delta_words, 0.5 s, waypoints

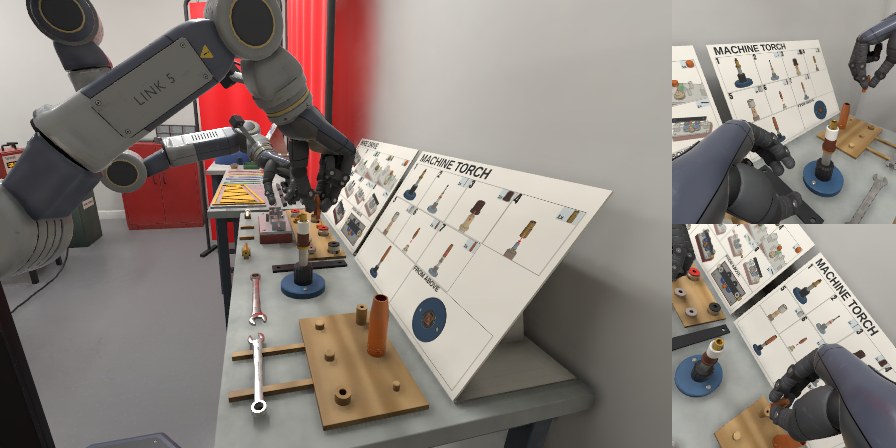R -26 118 458, 0 100 0, 74 0 68, 2, tips 15 38 124, 24 54 126, 6 56 126, -10 42 58, -21 41 53. L -120 177 707, 3 74 -67, -96 20 18, 25, tips 15 -27 124, 23 -67 126, 6 -67 126, -10 -40 66, -21 -40 59. Base. Camera 328, 1 32 95, 100 -4 0

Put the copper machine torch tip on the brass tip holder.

R left 20 up 3 away 74 tipaway 1 ccw 11 close 2t499506498i499496499m500495498r500500500l500500500 L right 0t500501500r500500500l500500500 B500500500
